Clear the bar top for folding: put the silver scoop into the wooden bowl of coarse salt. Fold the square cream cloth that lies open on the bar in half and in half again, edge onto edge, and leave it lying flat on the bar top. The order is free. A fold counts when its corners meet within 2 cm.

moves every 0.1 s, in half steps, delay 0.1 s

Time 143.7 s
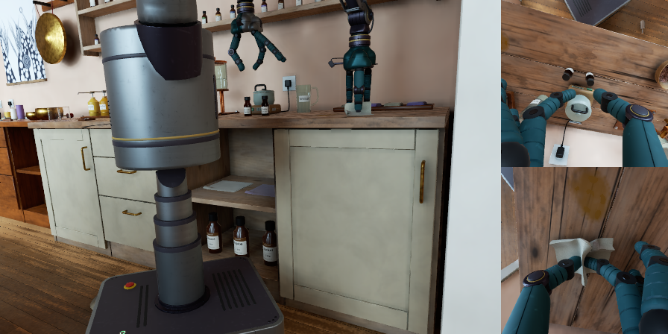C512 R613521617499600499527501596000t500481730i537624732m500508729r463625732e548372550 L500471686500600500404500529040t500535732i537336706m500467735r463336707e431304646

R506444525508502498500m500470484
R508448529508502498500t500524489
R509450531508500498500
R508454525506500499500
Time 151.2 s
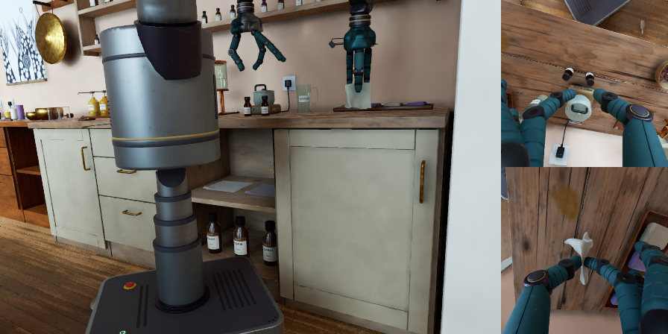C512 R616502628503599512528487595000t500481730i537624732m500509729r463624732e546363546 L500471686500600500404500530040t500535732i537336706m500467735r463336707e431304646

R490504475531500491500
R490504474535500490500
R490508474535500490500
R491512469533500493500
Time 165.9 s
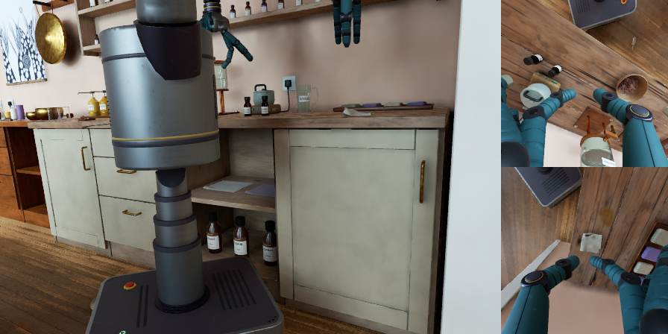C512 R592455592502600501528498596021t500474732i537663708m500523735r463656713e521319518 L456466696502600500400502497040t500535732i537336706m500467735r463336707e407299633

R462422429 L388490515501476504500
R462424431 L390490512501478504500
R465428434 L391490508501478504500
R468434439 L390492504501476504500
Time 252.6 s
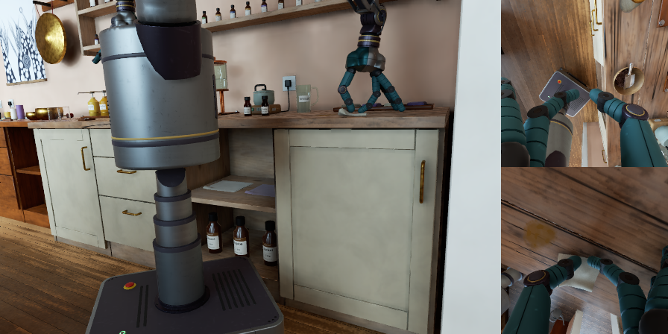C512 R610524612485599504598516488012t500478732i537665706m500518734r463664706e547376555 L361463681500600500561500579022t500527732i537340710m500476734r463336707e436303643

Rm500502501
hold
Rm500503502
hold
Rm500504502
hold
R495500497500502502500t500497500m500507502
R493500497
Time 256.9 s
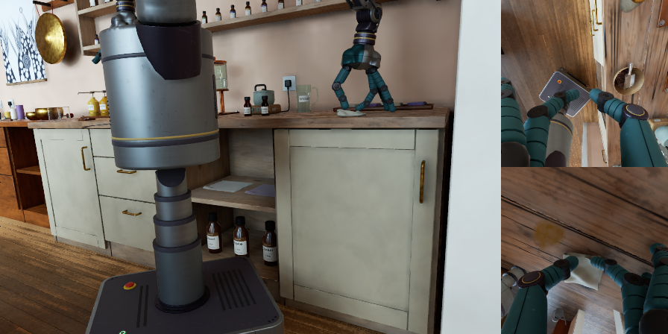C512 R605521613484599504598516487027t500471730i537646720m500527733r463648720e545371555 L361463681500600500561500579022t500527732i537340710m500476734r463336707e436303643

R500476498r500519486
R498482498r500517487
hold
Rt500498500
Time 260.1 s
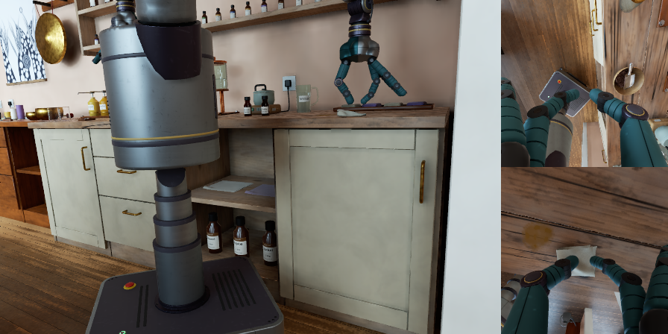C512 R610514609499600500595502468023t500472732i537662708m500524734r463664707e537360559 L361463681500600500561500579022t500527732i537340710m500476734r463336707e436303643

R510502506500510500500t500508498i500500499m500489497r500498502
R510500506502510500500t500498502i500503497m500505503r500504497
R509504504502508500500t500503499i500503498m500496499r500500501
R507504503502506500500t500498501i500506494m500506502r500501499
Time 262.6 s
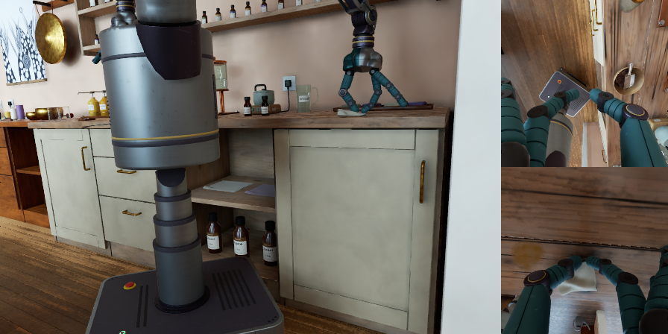C512 R613524612498600501590502456008t500479732i537664707m500516733r463665706e540371562 L361463681500600500561500579022t500527732i537340710m500476734r463336707e436303643

Rt500498501
Rm500505502
R497502497m500506502
Rm500506503
Rm500507503
Rt500498501
Rm500507503
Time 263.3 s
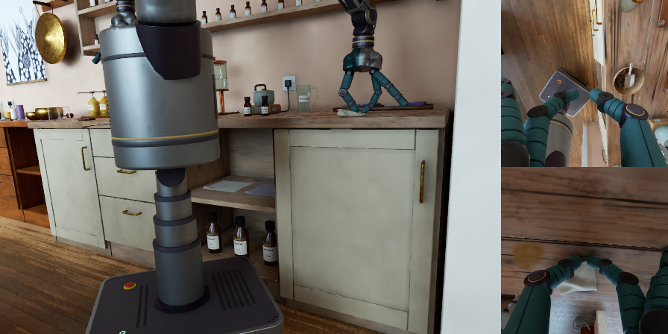C512 R613524612498600501590502456010t500479732i537664706m500517734r463664706e540370562 L361463681500600500561500579022t500527732i537340710m500476734r463336707e436303643

Rt500498500
Rm500507503
R497502497500500498500t500498500m500507503
hold
Rm500508503
hold
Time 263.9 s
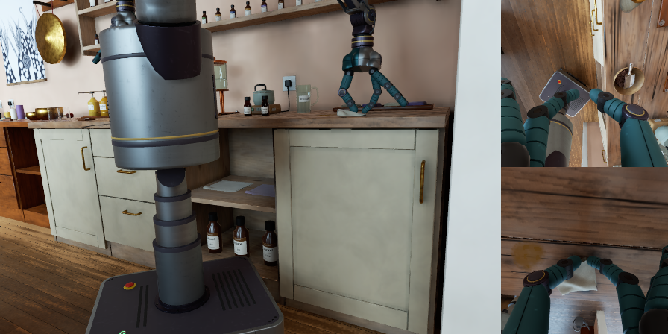C512 R613524612499600501590501456013t500477732i537664706m500519735r463664706e540370563 L361463681500600500561500579022t500527732i537340710m500476734r463336707e436303643

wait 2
R497504497500500498500t500501500
R497504497497500497500
R497502497
R497502497500500498500t500501500
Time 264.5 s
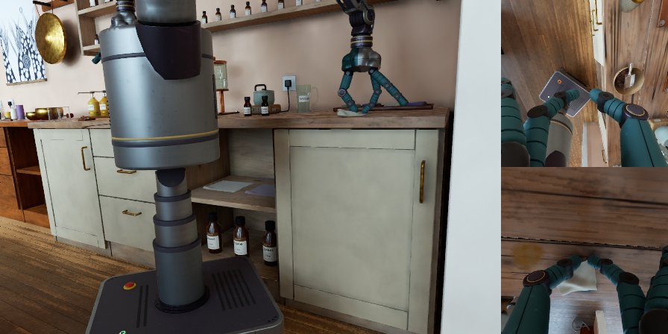C512 R613524612500600500590499456014t500478732i537664706m500520735r463664706e538369564 L361463681500600501561500579022t500527732i537340710m500476734r463336707e436303643

hold
hold
hold
Rm500504501
hold
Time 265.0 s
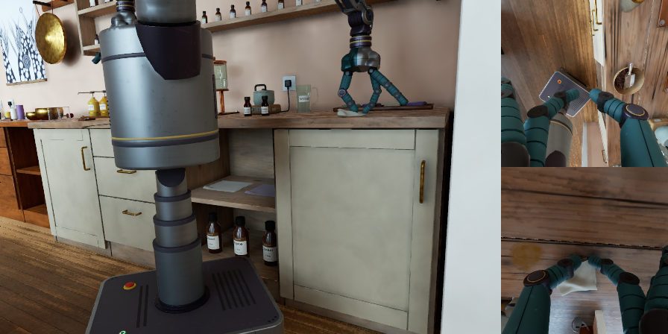C512 R613524612501600500590499456015t500478732i537664706m500521735r463664706e538369564 L361463681500600500561500579022t500527732i537340710m500476734r463336707e436303643

hold
R499504496t500503499i500499501m500495498r500499501
R501504496t500510496i500494505m500482493r500494505
R501502496t500519492i500490508m500470486r500490508
R501500496t500524489i500490508m500463481r500490508
R501498496t500521490i500490508r500490508
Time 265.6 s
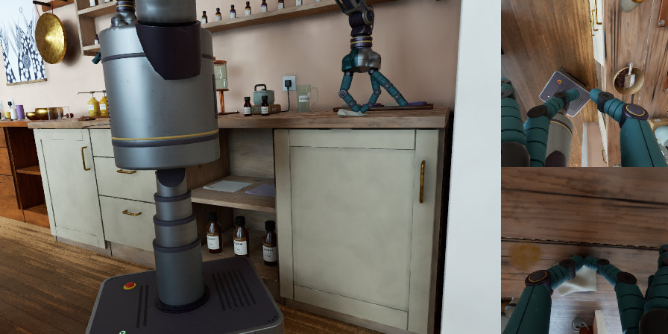C512 R614525612501600500590499456000t500485729i537659711m500508730r463659711e539370564 L361463681500600500561500579022t500527732i537340710m500476734r463336707e436303643

R503500495t500521490i500490507r500490507
Ri500489507m500470484r500489507
R499502496i500489507r500489507
Rt500521490i500489507r500489507
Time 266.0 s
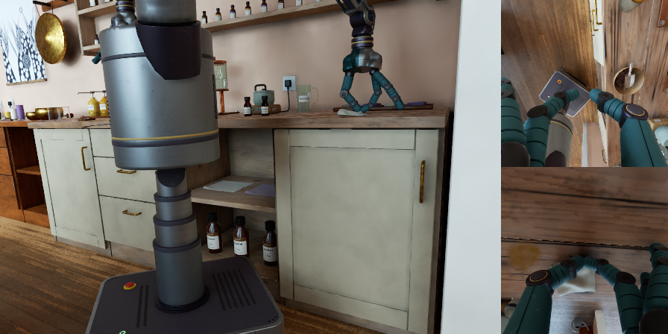C512 R614525612501600500590499456000t500486729i537644722m500508730r463644722e539370563 L361463681500600500561500579022t500527732i537340710m500476734r463336707e436303643

Ri500489506r500489506
Ri500489506r500489506
Ri500491504r500491504
Ri500492503r500492504
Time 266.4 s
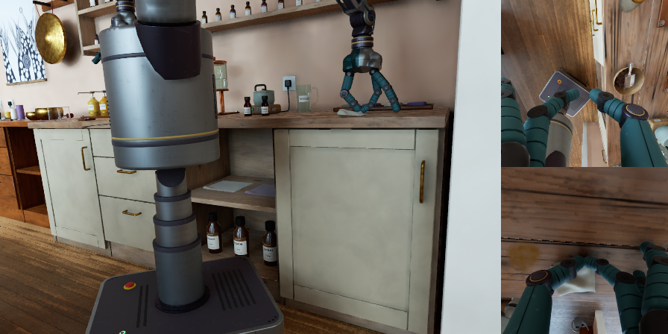C512 R614525612501600500590499456000t500486729i537631729m500508730r463631729e539370563 L361463681500600500561500579022t500527732i537340710m500476734r463336707e436303643

R499498496i500495502r500495502
R499492496
R498488498t500519491i500503499m500473486r500503499
Rt500508497i500518491m500487495r500519490
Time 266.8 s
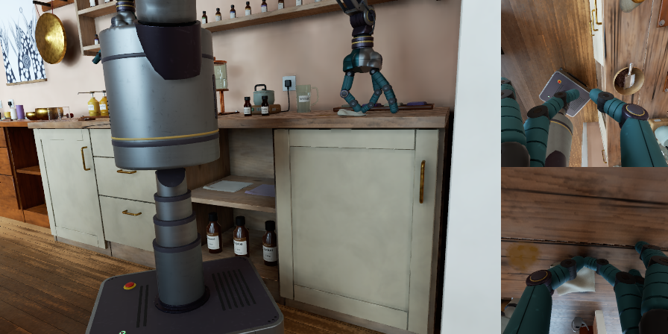C512 R614525611501600500590499456000t500486729i537624732m500508730r463624732e539370563 L362463681500600500561500579022t500527732i537340710m500476734r463336707e436303643

Rt500497501i500529483m500504502r500528483
Rt500493503i500525485m500511504r500528481
Ri500521485r500520485
Rt500495502i500513489r500512491
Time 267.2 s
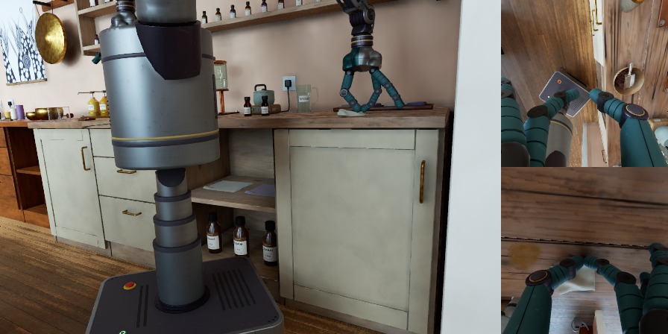C512 R614524612501600500590499456000t500483730i537651717m500512732r463651717e539369563 L361463681500600500561500579022t500527732i537340710m500476734r463336707e436303643

Rr500507495
Ri500504496r500504497
R499494496t500497500i500506494m500502501
R499490496i500506494
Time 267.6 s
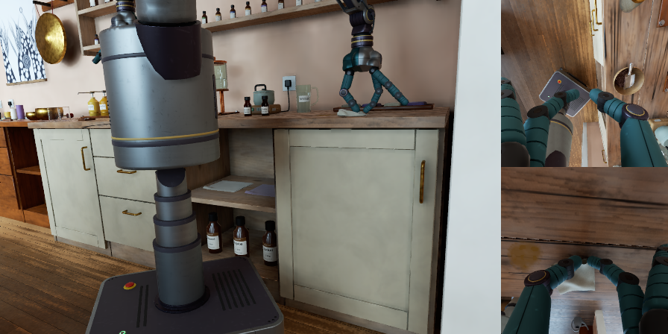C512 R614524612501600500590499456011t500479732i537659711m500519734r463664707e539369563 L361463681500600500561500579022t500527732i537340710m500476734r463336707e436303643

R498486498t500497500i500506494m500503500
R498484498
R500482498t500497500m500503500
R500480498
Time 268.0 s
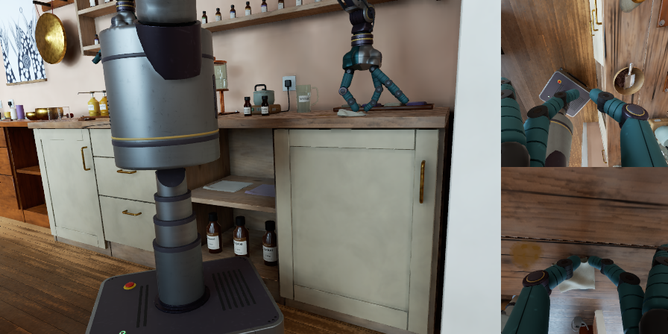C512 R614522611501600500590499456017t500476732i537659711m500522734r463664706e538367563 L361463681500600500561500579022t500527732i537340710m500476734r463336707e436303643

R500476498t500495500m500505500
R499474496t500495500m500505500
R492476493500496500500
R481484488500490500500t500492500m500508500
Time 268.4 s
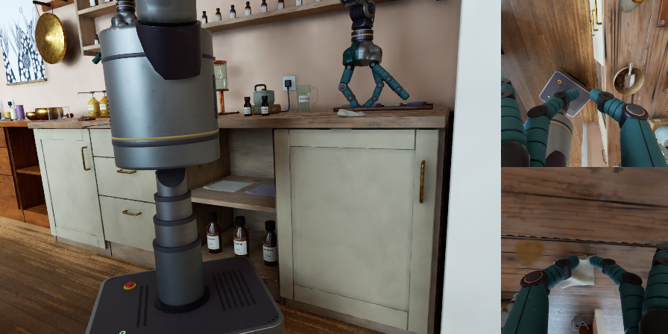C512 R614518612501600500590499456026t500472732i537659711m500526735r463664706e537365562 L361463681500600500561500579022t500527732i537340710m500476734r463336707e436303643

R474488483500486502500t500488500m500512500
R471486482500484502500t500484500m500516500
R471486482498484502500t500487500m500512500
R471486482498486502500
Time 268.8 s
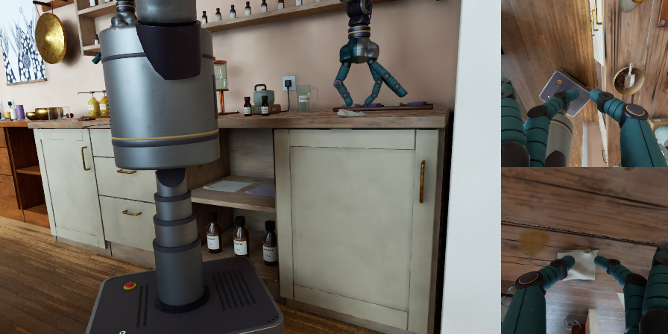C512 R610515609501600500594499465050t500460732i537659711m500538735r463664706e536359560 L361463681500600500561500579022t500527732i537340710m500476734r463336707e436303643

R471488482498486502500
R476488485500488502500
R481492490500492502500
R490494494
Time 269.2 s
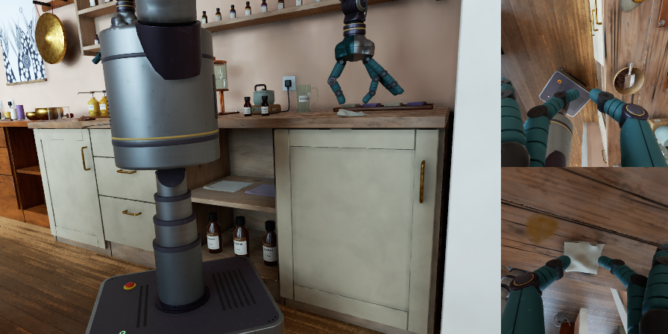C512 R604513605501600500597499476064t500452732i537659711m500545735r463664706e534352556 L361463681500600500561500579022t500527732i537340710m500476734r463336707e436303643

hold
hold
hold
hold
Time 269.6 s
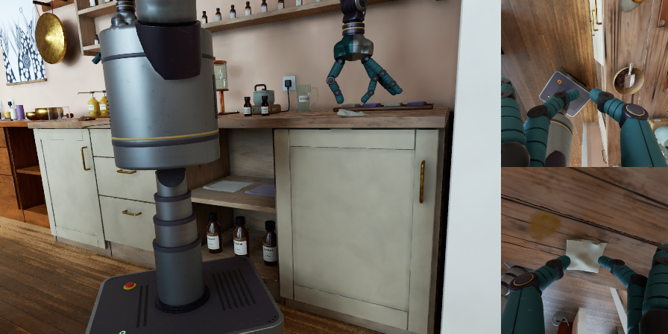C512 R603513605500600500597500477064t500452732i537659711m500545735r463664706e534353557 L361463681500600500561500579022t500527732i537340710m500476734r463336707e436303643

R500498500t500498500m500503500
R501498506500500502500t500492500m500508500
R500500508t500487500m500513500
R502500508500500502500t500483500m500516500
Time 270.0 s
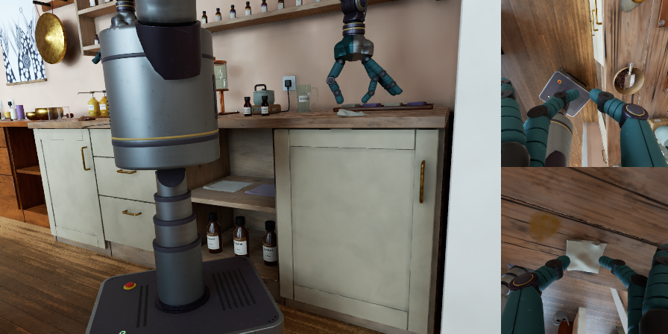C512 R603513606499600500597501477070t500450732i537659711m500548735r463664706e535354557 L361463681500600500561500579022t500527732i537340710m500476734r463336707e436303643

R502500508m500513500
R502500508502500502500
R502500508
R501500506500500502500m500501500
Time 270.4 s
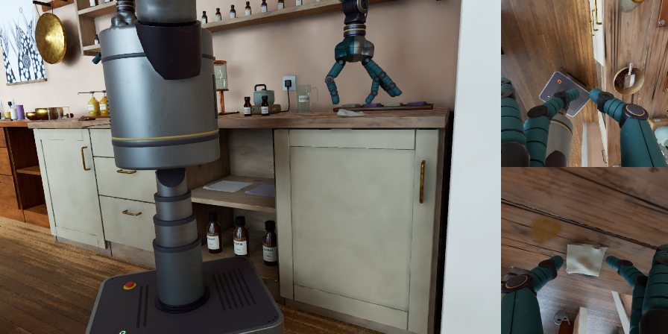C512 R604514608498600500597502477101t500434732i537659711m500564735r463664706e536356558 L361463681500600500561500579022t500527732i537340710m500476734r463336707e436303643

R500500508
R500500508
R499498506502500502500
R499500504
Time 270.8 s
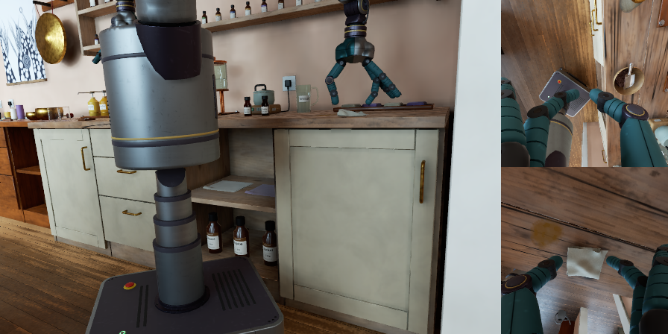C512 R604515611497600500597503477103t500433732i537659711m500565735r463664706e536358559 L361463681500600500561500579022t500527732i537340710m500476734r463336707e436303643

R500508500
R498516498
R499518496
R500518498
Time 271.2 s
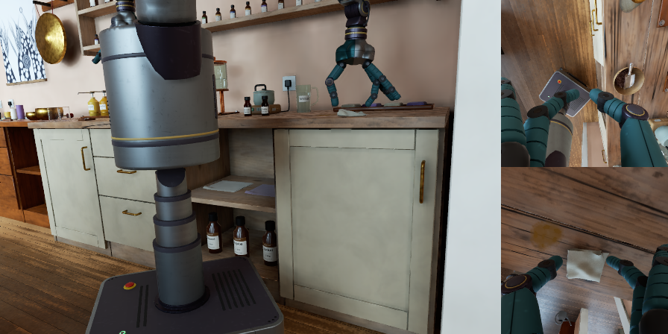C512 R604517611496600501597504477103t500433732i537659711m500565735r463664706e538361559 L361463681500600501561500579022t500527732i537340710m500476734r463336707e436303643

R500516498
R497516497
R497508497
hold
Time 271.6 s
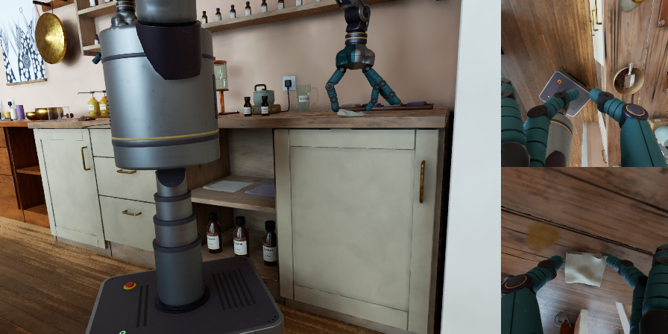C512 R604522611496600501597504477103t500433732i537659711m500565735r463664706e539364560 L361463681500600500561500579022t500527732i537340710m500476734r463336707e436303643

hold
hold
hold
R500498498
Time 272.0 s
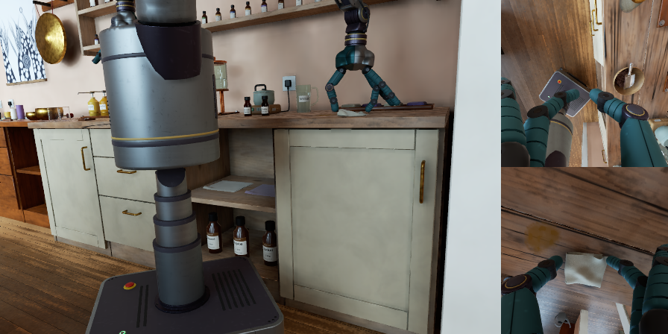C512 R604522611496600501597504477103t500433732i537659711m500565735r463664706e539364559 L361463681500600500561500579022t500527732i537340710m500476734r463336707e436303643

R498504498
R495510497500498498500
R495508497
R495502497
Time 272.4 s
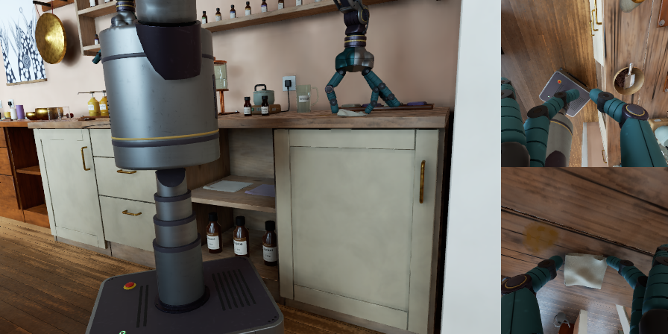C512 R604524611497600501597503478103t500433732i537659711m500564734r463664706e538364560 L361463681500600501561500579022t500527732i537340710m500476734r463336707e436303643

hold
R498500498
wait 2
Rt500502499i500504496m500497500r500499501
R500500498t500506499i500502498m500491499r500495505
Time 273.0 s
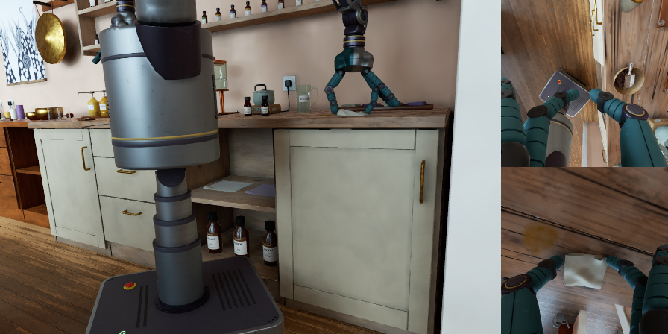C512 R604524611498600500597502478102t500434732i537659711m500564734r463664706e538364561 L361463681500600500561500579022t500527732i537340710m500476734r463336707e436303643

R502500498t500501500i500505495m500499500r500499500
R503498497t500509499i500503497m500487499r500497502
R502498498t500502500i500507494m500499501r500503497
R501500496t500506500i500505495m500493500r500500501
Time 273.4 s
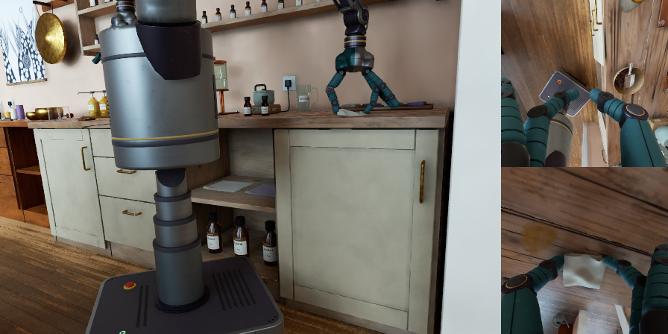C512 R605524611497600500597503478088t500439731i537657713m500556733r463661709e538364560 L361463681500600500561500579022t500527732i537340710m500476734r463336707e436303643

R501500496t500512499i500500499m500484498r500493506
R503500495t500513499i500491507m500483498r500490508
R503500497t500512499i500490508m500485498r500490508
R503498497t500508500i500490508m500493500r500490507
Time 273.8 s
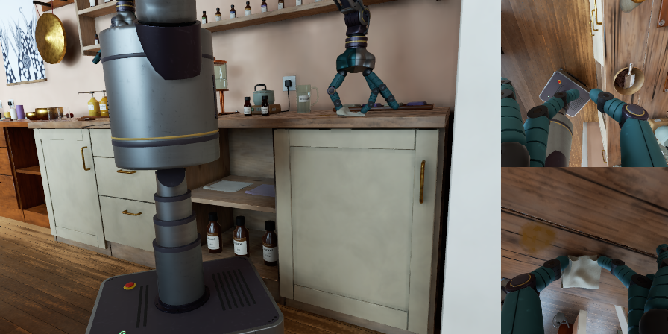C512 R606525611497600501597503478059t500452731i537653715m500539732r463653715e539366560 L361463681500600500561500579022t500527732i537340710m500476734r463336707e436303643

R502498498t500506500i500489507m500497501r500489507
Ri500489507m500500502r500489507
R499500496i500489507r500489507
Rt500501501i500493504r500493504
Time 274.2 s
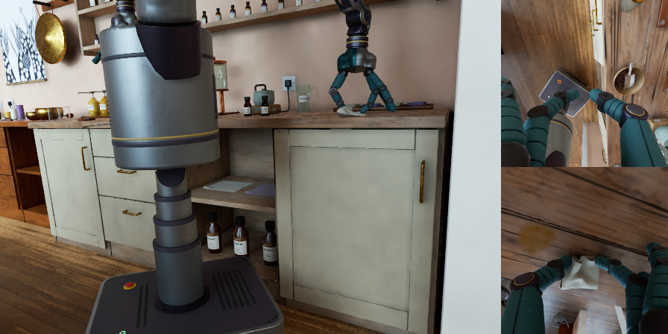C512 R606525611497600501597503478051t500457731i537642723m500536732r463642723e540366560 L361463681500600500561500579022t500527732i537340710m500476734r463336707e436303643

Ri500501499m500502502r500501499
Ri500508495m500503502r500508495
Ri500512493r500512493
Rt500501500i500511493r500511493
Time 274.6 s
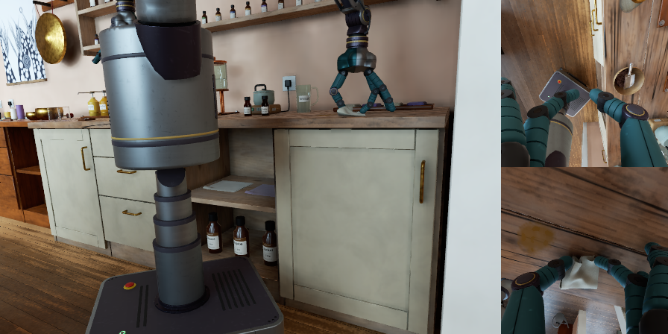C512 R606524611497600501597503478050t500457731i537643722m500535733r463643723e539366560 L361463681500600500561500579022t500527732i537340710m500476734r463336707e436303643

R496502499t500499500i500508494m500505501r500508494
Rt500489501i500509493m500515502r500509493
R494502499t500479501i500512491m500525502r500512491
R491500498t500477500i500511491m500527502r500511491
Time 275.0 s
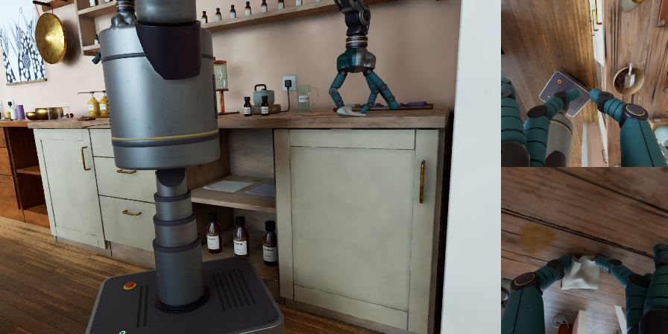C512 R606524611497600501597503478067t500449732i537658712m500544733r463658712e539365560 L361463681500600500561500579022t500527732i537340710m500476734r463336707e436303643

R491502498m500526501
R491504498m500521501
R491504498m500517501r500506495
R491502496m500514501r500506494
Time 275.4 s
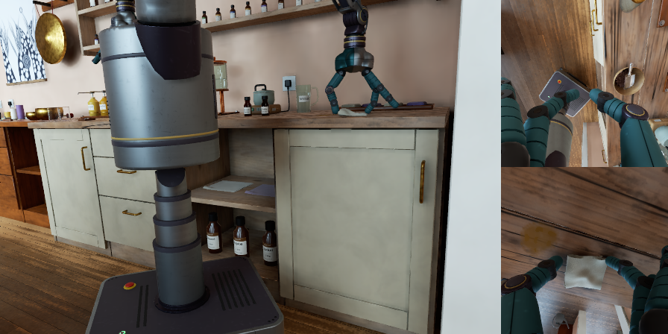C512 R605524612498600501597502478102t500434732i537664707m500564733r463659712e538364561 L361463681500600500561500579022t500527732i537340710m500476734r463336707e436303643

R491502498r500506494
R491502498m500507501r500504496
R491500498m500503501r500506494
R491500498m500501501
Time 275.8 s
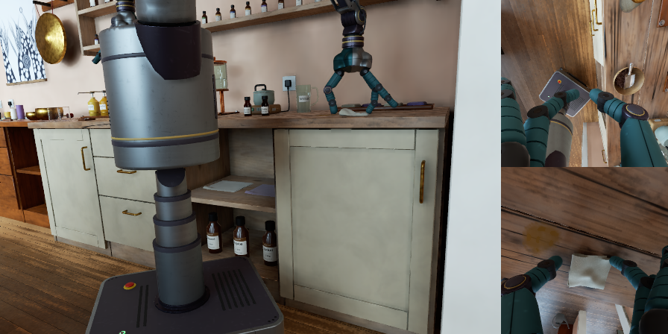C512 R603524612498600500597502478112t500433732i537664706m500573734r463660710e537363561 L361463681500600500561500579022t500527732i537340710m500476734r463336707e437303643

R491500498m500499501
R489500498m500496501
R487502499m500494501
R488500501m500492501
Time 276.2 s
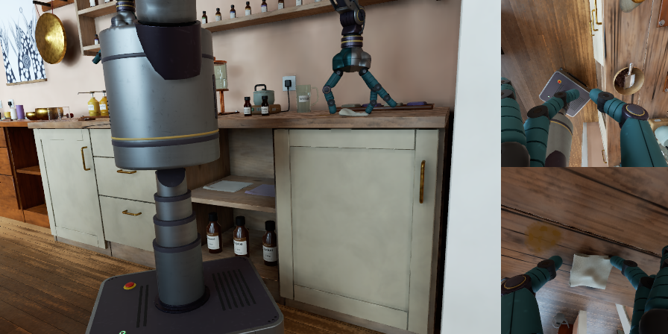C512 R602524612498600501598502478112t500433732i537664706m500573735r463660710e537362561 L361463681500600500561500579022t500527732i537340710m500476734r463336707e436303643

R488500501m500491500
R489502498m500492500
R489500498m500493500
R489500498
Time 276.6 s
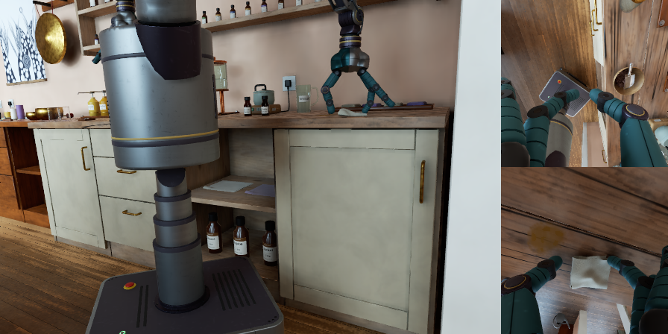C512 R600524612498600501597502478104t500433732i537664706m500565735r463660710e536362562 L361463681500600500561500579022t500527732i537340710m500476734r463336707e436303643

Rm500496500
R491502498
hold
R493500497
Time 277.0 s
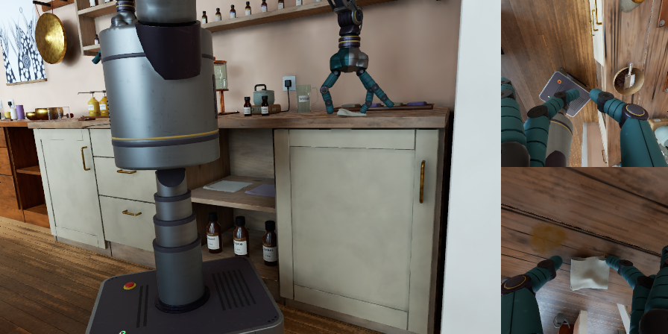C512 R600524613498600501597502478102t500433732i537664706m500563735r463660710e536361562 L361463681500600500561500579022t500527732i537340710m500476734r463336707e436303643

Rm500499500
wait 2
Rm500500501
hold
Rm500501500
R495502497
R495500497
R495496497
R497492497m500501500
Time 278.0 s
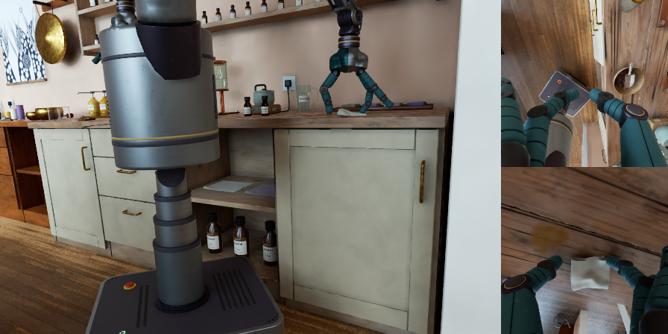C512 R599524613498600501597503478103t500433732i537664706m500564734r463660710e536361562 L361463681500600500561500579022t500527732i537340710m500476734r463336707e436303643

R499490496
R502486498
R503482497
R503478497
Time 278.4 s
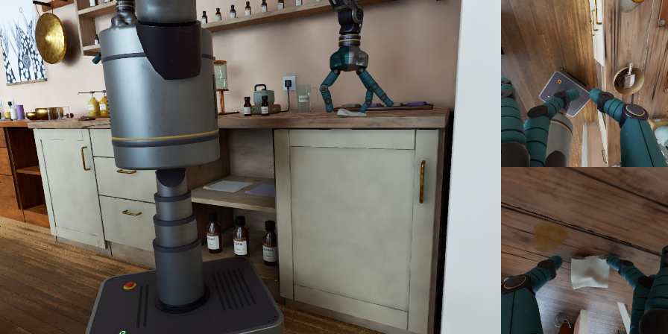C512 R600522612497600501597503478103t500433732i537664706m500565734r463660710e536360561 L361463681500600500561500579022t500527732i537340710m500476734r463336707e436303643

R503476497
R502476491
R502482481500500498500
R501486475
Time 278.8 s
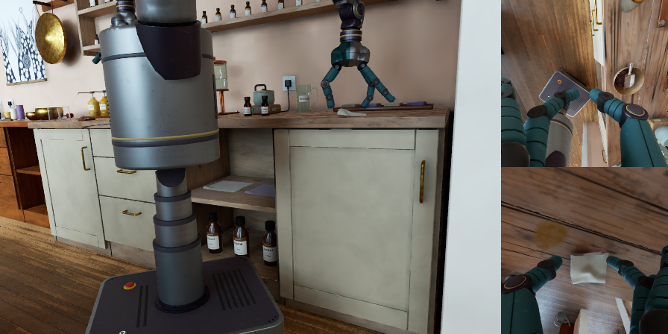C512 R601518611497600501597503478104t500433732i537664706m500565734r463660710e535357559 L361463681500600500561500579022t500527732i537340710m500476734r463336707e436303643

R499488476500500498500
R500488482
R498494490498500498500
hold
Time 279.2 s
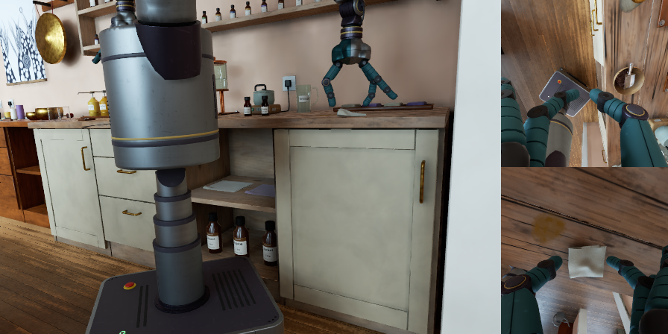C512 R601516607499600500598501478104t500433732i537664706m500565734r463660710e535354558 L361463681500600500561500579022t500527732i537340710m500476734r463336707e436303643

hold
hold
hold
R500496498492500502500
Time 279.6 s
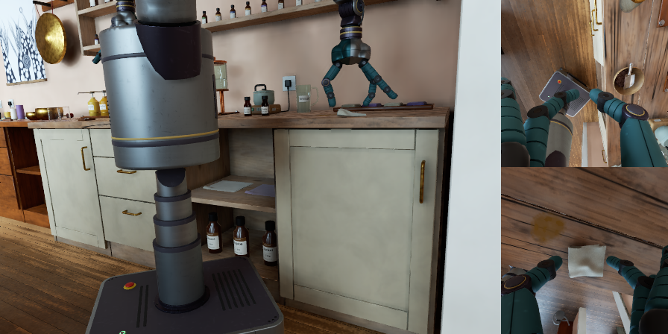C512 R601516607499600500598501478104t500433732i537664706m500565734r463660710e534355558 L361463681500600500561500579022t500527732i537340710m500476734r463336707e436303643

R500498500482500504500
R501502506475498506500
R503504505468496505500
R505504503464496506500
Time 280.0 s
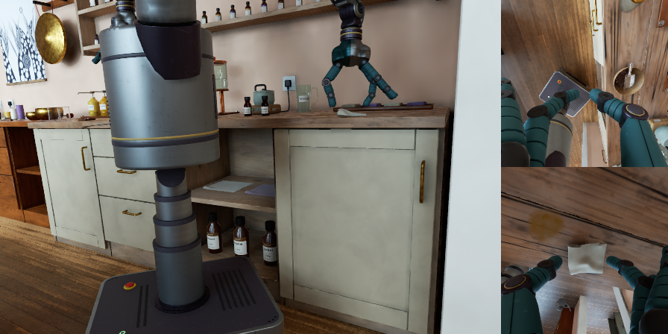C512 R601517607495599486598502478104t500433732i537664706m500565734r463660710e533361565 L361463681500600501561500579022t500527732i537340710m500476734r463336707e436303643

R503504503464496506500
R502506502464496506500
R501506504464496506500
R500506502470496505500
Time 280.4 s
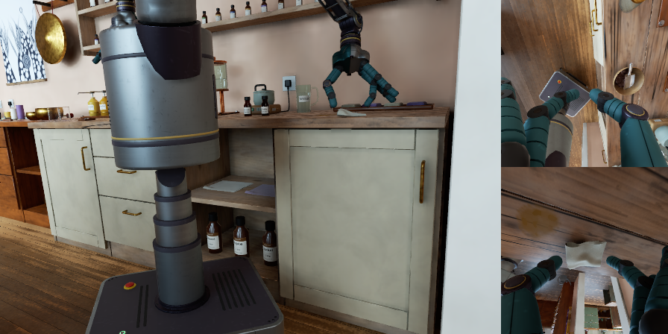C512 R602517608491592461598501479104t500433732i537664706m500565734r463660710e532383578 L361463681500600501561500579022t500527732i537340710m500476734r463336707e437303643

R500506500478498503500
R502504498482498502500
R499502496484498503500
R495500495490498502500
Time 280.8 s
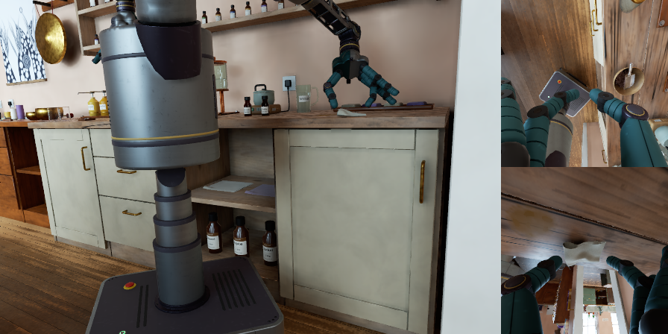C512 R603518609489583446598500480104t500433732i537664706m500565734r463660710e533416582 L361463681500600501561500579022t500527732i537340710m500476734r463336707e437303643

R492502492494498501500
R492496492496500501500
hold
R492498490498500500500
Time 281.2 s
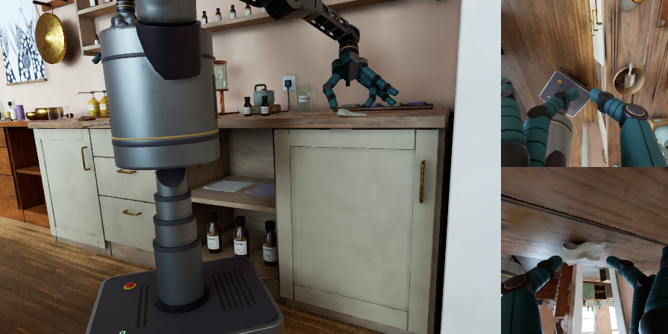C512 R602519609489582444598500481104t500433732i537664706m500565734r463660710e533425581 L361463681500600500561500579022t500527732i537340710m500476734r463336707e437303643

hold
hold
hold
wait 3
R497494495504500499500t500505500m500495500r500504496
